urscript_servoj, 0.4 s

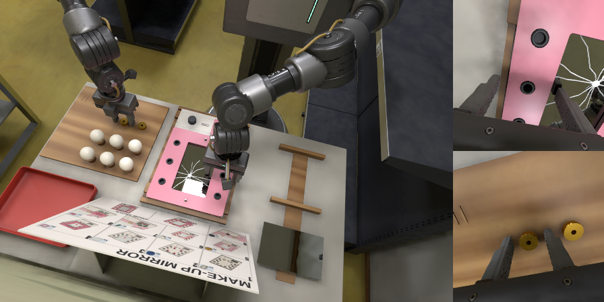R joints 107 57 -125 110 -68 2 -37, 460 -421 23, 0 0 -100, 5 100 0, 44. L joints 97 -22 -120 46 -71 27 -24, 577 -77 38, 0 0 -100, -7 -100 0, 80. Torso joints 658. Base. Camera 899 -81 767, -48 0 -88, -18 98 10
servoj([1.8742, 0.9892, -2.1810, 1.9125, -1.1820, 0.0393, -0.6382]) # right
rq_move(152) # right
servoj([1.6945, -0.3800, -2.0875, 0.7961, -1.2329, 0.4659, -0.4104]) # left
rq_move(70) # left
set_torso([0.658])
set_base([0.000, 0.000, 0.0000])

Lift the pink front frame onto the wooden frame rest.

servoj([1.6891, -0.3753, -2.0846, 0.8047, -1.2294, 0.4557, -0.4058]) # left
